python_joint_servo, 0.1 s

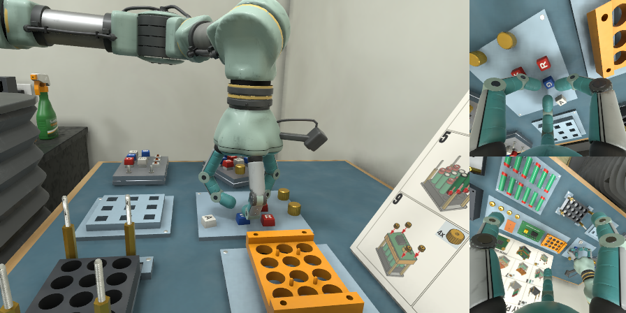R joints 121 53 -89 106 -119 140 93, 419 -293 1076, 0 0 -100, 0 100 0, 142, tips 0 -82 147, 71 41 147, -71 41 147. L joints 87 6 -90 75 -127 107 -50, 537 -28 825, 0 0 -100, 9 -100 0, 25, tips 0 20 132, 18 -10 132, -17 -10 132. Torso joints 265. Camera 456 -429 1025, 15 95 -28, 99 -15 4
right.servo_j([2.104, 0.933, -1.556, 1.842, -2.072, 2.441, 1.615])
right.gripper.move(0.142)
right.move_thumb(0.000, -0.082, 0.147)
right.move_index(0.071, 0.041, 0.147)
right.move_middle(-0.071, 0.041, 0.147)
left.servo_j([1.522, 0.100, -1.577, 1.306, -2.212, 1.874, -0.874])
left.gripper.move(0.025)
left.move_thumb(0.000, 0.020, 0.132)
left.move_index(0.018, -0.010, 0.132)
left.move_middle(-0.017, -0.010, 0.132)
torso.move(0.265)

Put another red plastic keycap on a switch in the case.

left.servo_j([1.509, 0.098, -1.582, 1.300, -2.217, 1.860, -0.877])
left.gripper.move(0.024)
left.move_index(0.017, -0.010, 0.132)
